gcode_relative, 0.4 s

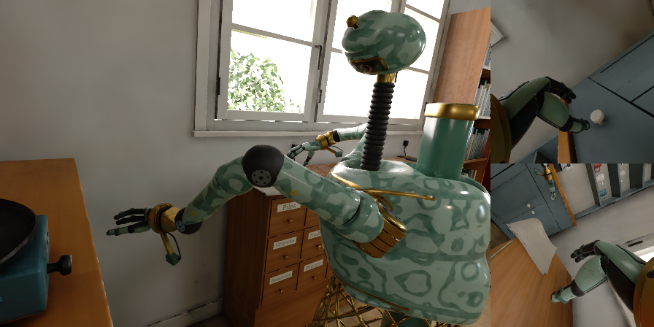R 224 -480 851, 50 -5 -87, 72 58 38, 72, tips 13 -3 104, 18 82 105, 4 82 105. L 613 155 782, 90 35 -26, -36 93 0, 46, tips 13 -10 105, 17 -68 105, 3 -69 105. Camera 217 682 1088, 19 -96 -22, -98 -21 7

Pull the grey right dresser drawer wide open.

T1 G91 G1 X0.0 Y0.0 Z0.0 A0.0 B0.0 C0.0 S72.5
T2 G91 G1 X7.0 Y4.0 Z-3.2 A0.0 B0.0 C0.0 S46.3
